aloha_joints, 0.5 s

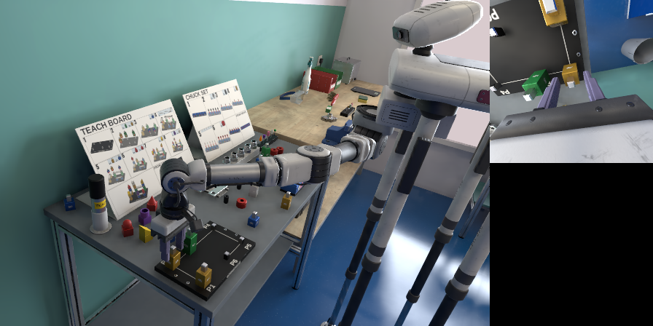R joints -74 94 97 38 82 89 45, 648 574 949, 0 0 -100, 15 99 0, 46. Torso joints 675. Base. Camera 304 1162 1579, 26 -85 -47, -93 -35 12
[-1.283, 1.640, 1.697, 0.663, 1.427, 1.545, 0.780, 0.41, 0.675, 0.000, 0.000, 0.000]

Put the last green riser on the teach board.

[-1.478, 1.777, 1.624, 1.212, 1.360, 1.597, 0.490, 0.41, 0.675, 0.000, 0.000, 0.000]
